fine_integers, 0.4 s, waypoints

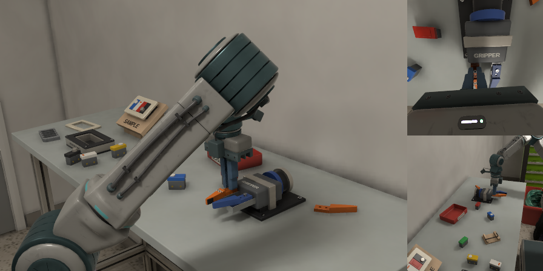R 526 96 72, 1 0 -100, -5 -100 0, 7. Camera -205 -649 550, 63 71 -33, 73 -68 -7
52576,9572,7244,-31374,797,-217,702

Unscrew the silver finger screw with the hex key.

52662,9539,7301,-31366,835,-220,2088
